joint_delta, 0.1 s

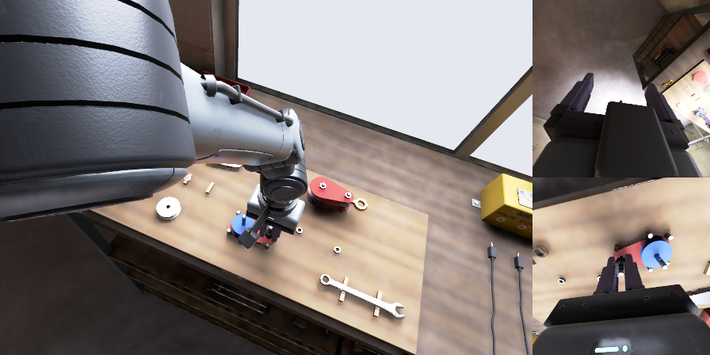R joints 14 118 -68 98 -36 20 113, 179 -704 56, 0 0 -100, 42 91 0, 17. L joints 129 -3 -115 66 -84 46 153, 527 -7 349, 0 0 -100, 0 -100 0, 94. Torso joints 547. Camera -86 -631 632, 57 -10 -82, -5 -99 9

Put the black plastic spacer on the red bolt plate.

R499492498496503495500493
